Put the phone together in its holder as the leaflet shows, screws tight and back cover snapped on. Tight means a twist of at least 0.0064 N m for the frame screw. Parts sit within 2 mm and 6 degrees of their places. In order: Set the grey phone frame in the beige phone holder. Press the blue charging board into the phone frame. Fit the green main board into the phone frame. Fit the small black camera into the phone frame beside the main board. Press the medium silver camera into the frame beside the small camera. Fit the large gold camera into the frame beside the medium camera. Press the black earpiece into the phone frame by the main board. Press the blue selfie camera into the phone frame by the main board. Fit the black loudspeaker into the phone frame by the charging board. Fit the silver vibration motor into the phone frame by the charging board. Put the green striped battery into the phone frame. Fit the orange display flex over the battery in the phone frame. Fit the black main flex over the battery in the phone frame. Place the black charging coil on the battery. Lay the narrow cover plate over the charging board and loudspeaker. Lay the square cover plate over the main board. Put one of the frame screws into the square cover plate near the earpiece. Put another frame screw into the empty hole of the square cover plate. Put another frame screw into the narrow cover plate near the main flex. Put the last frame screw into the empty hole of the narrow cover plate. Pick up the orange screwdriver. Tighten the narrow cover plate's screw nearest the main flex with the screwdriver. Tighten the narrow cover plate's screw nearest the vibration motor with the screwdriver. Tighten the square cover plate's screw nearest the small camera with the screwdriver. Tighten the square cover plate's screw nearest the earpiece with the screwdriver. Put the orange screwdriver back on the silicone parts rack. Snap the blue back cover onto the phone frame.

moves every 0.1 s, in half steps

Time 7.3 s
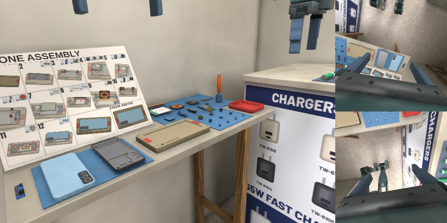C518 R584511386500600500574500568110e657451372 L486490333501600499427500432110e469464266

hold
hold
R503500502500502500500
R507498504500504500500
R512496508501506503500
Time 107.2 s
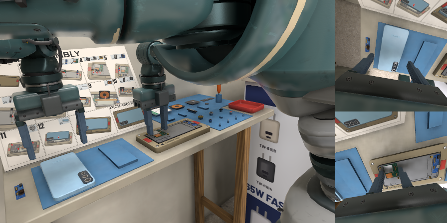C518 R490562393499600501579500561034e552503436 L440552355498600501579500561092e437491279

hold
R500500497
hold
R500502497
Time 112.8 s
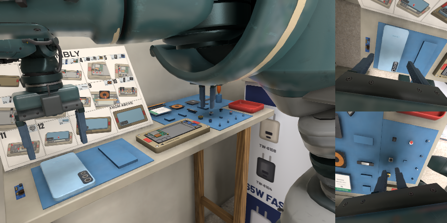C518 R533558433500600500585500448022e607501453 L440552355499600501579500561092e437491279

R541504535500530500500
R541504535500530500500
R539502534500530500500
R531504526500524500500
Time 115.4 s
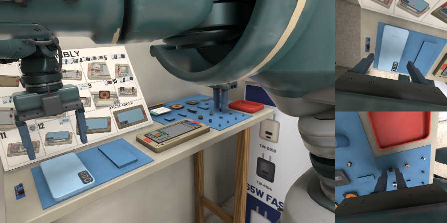C518 R546564445500600500561500421022e622502450 L440552355498600501579500561092e437491279

R501504498
R501506498
R500504500
hold
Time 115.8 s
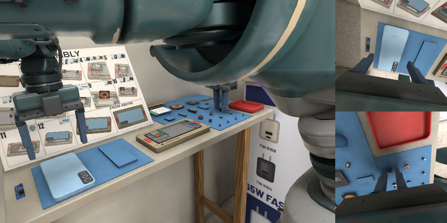C518 R546565444500600500561500421022e622503450 L440552355498600501579500561092e437491279

hold
hold
R500500500500500500485
hold
hold
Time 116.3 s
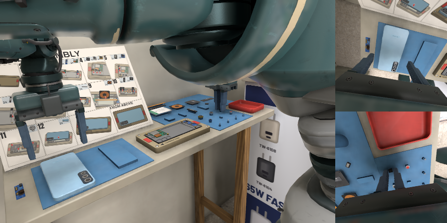C518 R546565445500600500561500421015e622503450 L440552355498600501579500561092e437491279

hold
hold
hold
R500500500500500500497
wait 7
R500496500
R500492500
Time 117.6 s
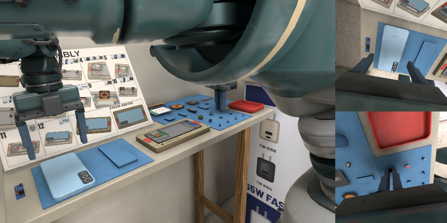C518 R546565445500600500561500421009e622503450 L440552355498600501579500561092e437491279

R500490500
R498490499
R496490495
R492488491
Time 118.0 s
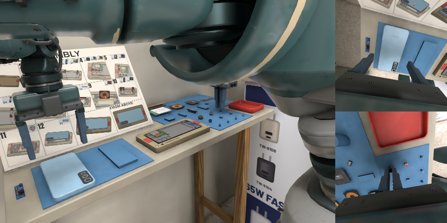C518 R545562444500600500561500421009e622502451 L440552355498600501579501561092e437491279

R490486490
R488486489
R488486489
R486488485
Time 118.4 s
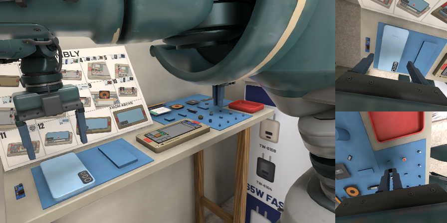C518 R543559442500600501561500421009e619502451 L440552355498600501579501561092e437491279

R476494472
R462500457
R454502448e441504509
R454500448
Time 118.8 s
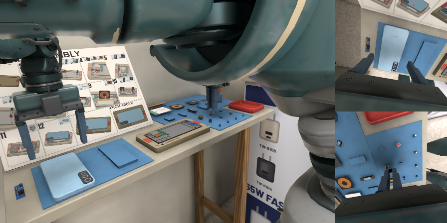C518 R535559432500600500561500421009e610503453 L440552355498600501579501561092e437491279

R454498448
R455500447
R456500445
R456498445
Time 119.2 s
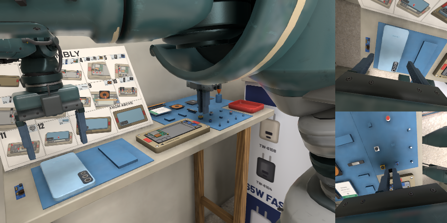C518 R525559421500600500561500421009e596504453 L440552355498600501579501561092e437491279

R455498447
R457500448
R458500449
R458500449
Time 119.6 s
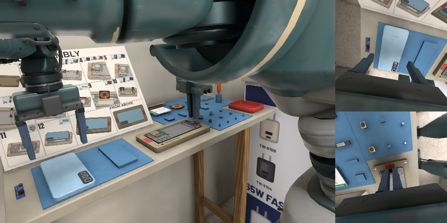C518 R516559410500600501561500421009e583506450 L440552355498600501579501561092e437491279

R457500448499498502500
R454500448
R454500448
R455500447500500500500
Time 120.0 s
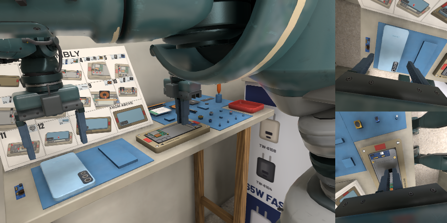C518 R508559400500600500562500421009e569507445 L440552355498600501579501561092e437491279

R455500447
R455500449
R466502462
R480504477
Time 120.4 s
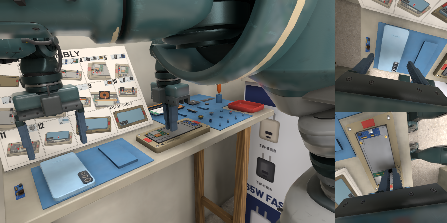C518 R498559389500600500561500421009e557508439 L440552354498600501579501561092e437491279

R486506485
R485506486
R490506490
R496506495
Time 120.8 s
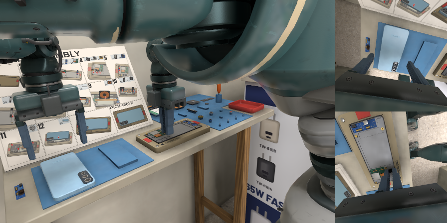C518 R496560387500600500561500421009e554508436 L440552354499600501579500561092e437491279

R498506499
R497506498
R497506498
R498504499
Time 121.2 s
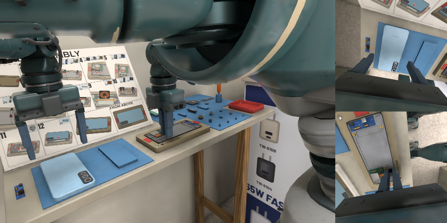C518 R496562387500600500561500421009e554509436 L440552355499600501579500561092e437491279

R500502500
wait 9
R500502500
hold
R499504502
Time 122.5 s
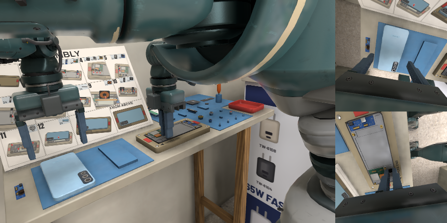C518 R496562387500600500561500421009e554509436 L440552355498600501579500561092e437491279

hold
R500502500
hold
R498502499
hold
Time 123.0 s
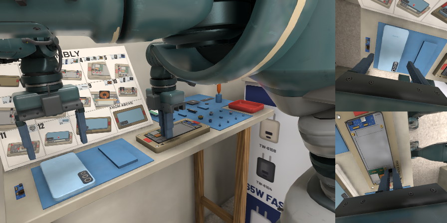C518 R495563387500600500561500421009e554510435 L440552355498600501579500561092e437491279

hold
R501500498
R501502498
hold
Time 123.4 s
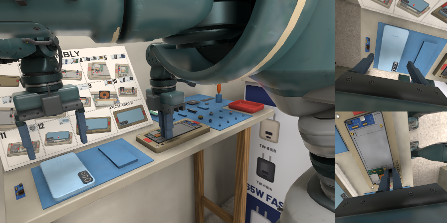C518 R495563386500600500561500421009e554510435 L440552355498600501579500561092e437491279

hold
hold
R500502500
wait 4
R500502500
hold
R502504501
hold
R500500500
hold
hold
